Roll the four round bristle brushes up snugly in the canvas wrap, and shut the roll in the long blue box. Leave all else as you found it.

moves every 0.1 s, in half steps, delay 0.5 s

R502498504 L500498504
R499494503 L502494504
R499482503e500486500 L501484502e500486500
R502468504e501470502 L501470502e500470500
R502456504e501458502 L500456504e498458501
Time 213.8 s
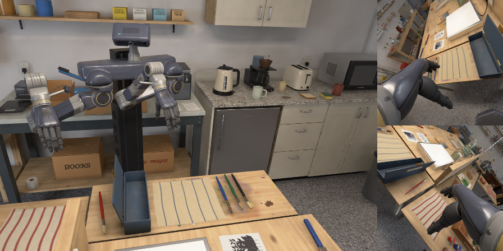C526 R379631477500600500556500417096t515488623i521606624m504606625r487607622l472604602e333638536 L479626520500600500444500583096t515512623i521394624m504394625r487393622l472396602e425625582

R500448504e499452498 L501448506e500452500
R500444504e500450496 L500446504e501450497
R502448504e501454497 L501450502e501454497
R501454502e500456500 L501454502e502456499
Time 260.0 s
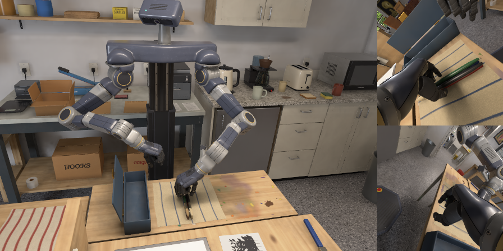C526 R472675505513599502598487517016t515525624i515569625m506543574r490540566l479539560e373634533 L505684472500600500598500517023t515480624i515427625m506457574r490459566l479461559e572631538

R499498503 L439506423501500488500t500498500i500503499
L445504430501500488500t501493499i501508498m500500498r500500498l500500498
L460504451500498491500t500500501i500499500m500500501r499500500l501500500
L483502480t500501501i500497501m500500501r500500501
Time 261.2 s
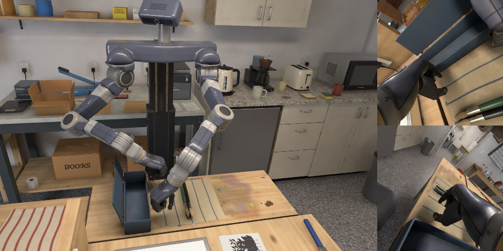C526 R475679490514599503597486519016t515525624i515569625m506543574r490540566l479539560e380634524 L485680443514599503597486519017t515476625i516430626m506457575r490460566l478461560e539614511

hold
hold
R501502502 L502502504
R504524503 L502524504
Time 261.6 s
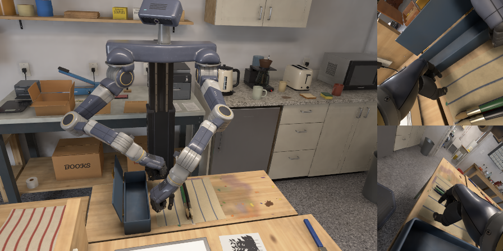C526 R475680490514599503597486519016t515525624i515569625m506543574r490540566l479539560e380634524 L485680443514599503597486519017t515476625i516430626m506457575r490460566l478461560e539614511

R506548503 L502548504
R504550503 L502550504
R501538502e506510503 L502538504
R501520502 L502520504
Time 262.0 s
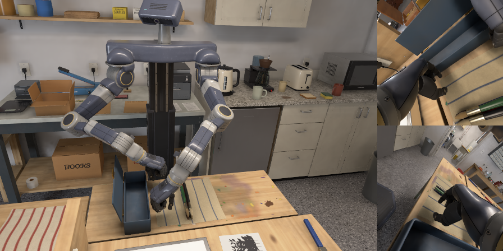C526 R475680490514599503597486519016t515525624i515569625m506543574r490540566l479539560e380635523 L485680443514599503597486519017t515476625i516430626m506457575r490460566l478461560e539614511

R502506504
R509504504 L512504505i499499500
R516504505t501498501 L519504506
R522504507 L524504508
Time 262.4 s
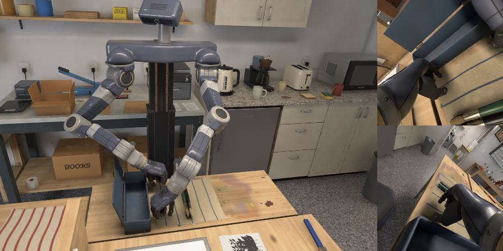C526 R476689490514599503597486519016t515525624i515569625m506543574r490540566l479539560e382638525 L485689443514599503597486519017t515476625i516430626m506457575r490460566l478461560e536617511

R522504507 L524504508
R516506505 L519504506
Rt502503500
hold
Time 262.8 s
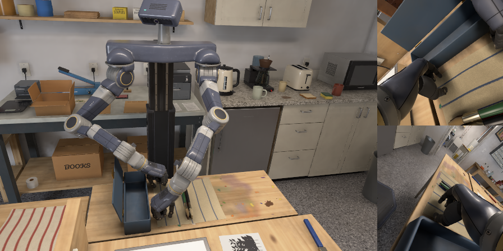C526 R477690491513599503597486518017t514524624i515569625m506543574r490540566l479539560e383638524 L486690443513599503597487519017t515476625i515430625m506457575r490460566l478461560e536618512

Li500501500
Rt502504500
Rt501505500i500498500 Lt500498499i500502500
R503506505500500504500t500505499i500497499m500500499l500500499 L506506503498500505500t500495499i501503500m500500499
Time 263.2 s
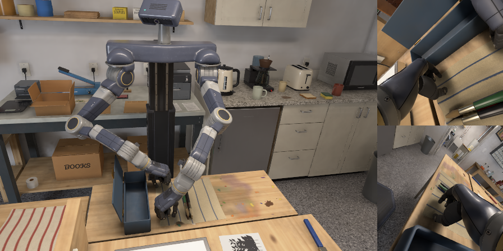C526 R480690491513599502597487518020t515521625i515569625m506543574r490540566l479539560e384638523 L488690444513599503597487519017t515476625i515430625m506457575r490460566l478461560e539619513

R503506505498500513500t500506499i500494499m500500497r500500497l500500498 L506506503498500513500t500492498i501506499m500500497r500500497l501500498e514506506
R503506505498498517500t501507499i501493499l501500497 L506506503497500515500t500493499i501506499l501500497
R504504503498500517500t501505499m500500497r500500497 L505506504497500515500t500494499i500505499m500500497r500500497
R501502502497500511500t501505499i501496499m500500497r500500497l501501498 L502502504497500511500i500503499m500500497r500500497l501500497
Ri500497499m500500497r500500497l500500498 Lt500497500i500503500m500500497r500500497
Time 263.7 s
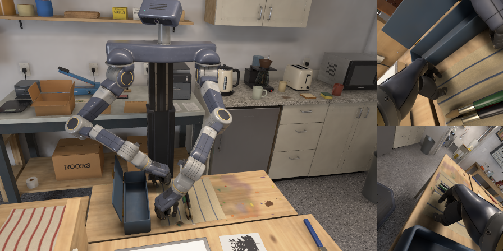C526 R480690491513599502597487518016t515525625i515569625m506543574r490540566l479539560e384638522 L488690444512599502597487519016t515475624i515431625m506457575r490460566l478461560e539620513

Rt500503500m500500497l500500498 Lt500498500m500500497r500500497l500500498
Rm500500497r500500497l500500498 Lt500498500i500502500m500500497r500499497l500500498
Ri500499500m500500497r500501498l500501498 Lt500497500i500503500m500500497l500499498
Rt500498501i499503502m499500507r500500506l500499505
